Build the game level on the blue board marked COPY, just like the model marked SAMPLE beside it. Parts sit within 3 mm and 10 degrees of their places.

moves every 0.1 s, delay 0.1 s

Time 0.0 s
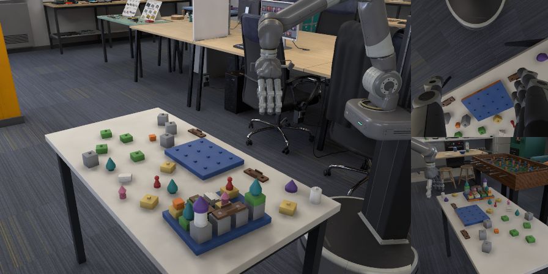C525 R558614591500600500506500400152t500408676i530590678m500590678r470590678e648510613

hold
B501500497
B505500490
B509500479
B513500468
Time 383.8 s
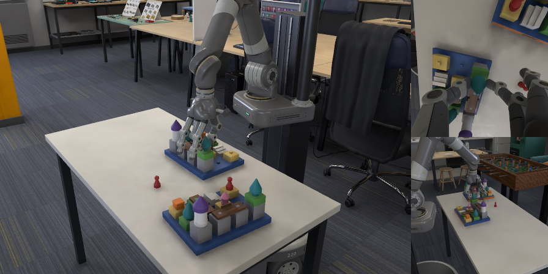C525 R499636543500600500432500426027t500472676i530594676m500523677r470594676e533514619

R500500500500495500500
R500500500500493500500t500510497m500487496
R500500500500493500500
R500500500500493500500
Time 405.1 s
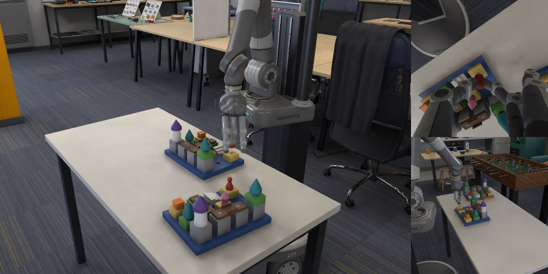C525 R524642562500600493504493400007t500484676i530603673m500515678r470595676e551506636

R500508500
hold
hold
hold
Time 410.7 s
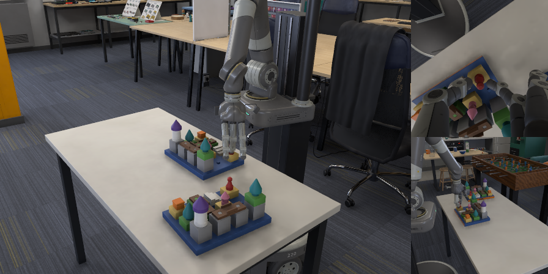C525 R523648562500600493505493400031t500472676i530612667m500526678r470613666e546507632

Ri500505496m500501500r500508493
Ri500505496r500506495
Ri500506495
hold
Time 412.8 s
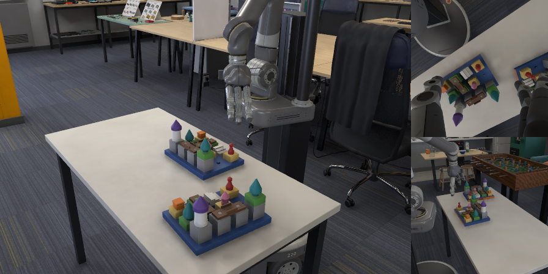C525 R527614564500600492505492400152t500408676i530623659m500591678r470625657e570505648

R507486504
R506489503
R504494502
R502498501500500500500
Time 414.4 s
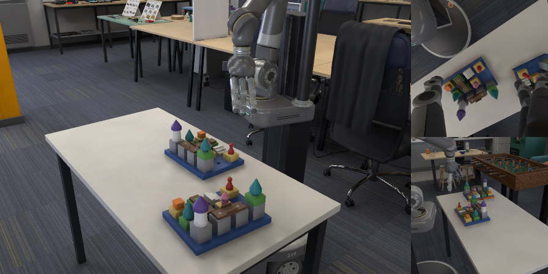C525 R530608566500600492505492400152t500407676i530623659m500591678r470625657e577505653

done
